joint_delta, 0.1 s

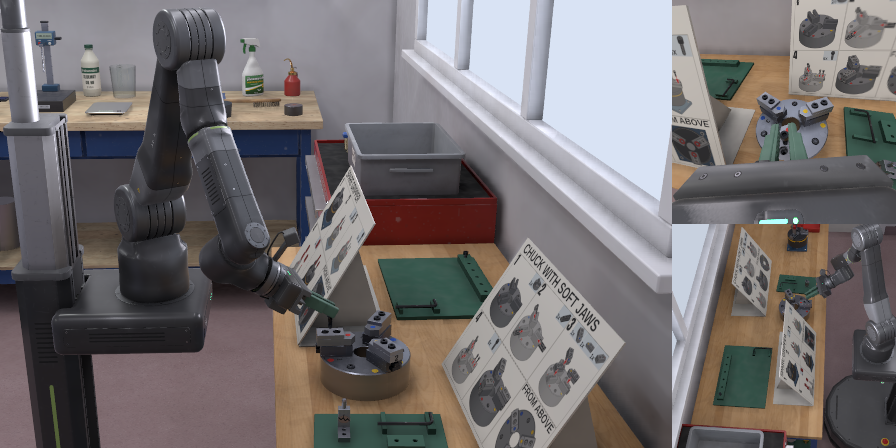R joints 59 38 104 79 55 47, 416 -265 150, 81 21 -55, 26 -97 0, 12. Torso joints 525. Base. Camera 332 -1647 805, 6 94 -33, 100 -6 1

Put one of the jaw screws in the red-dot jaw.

R486510497516490493488 B500500500
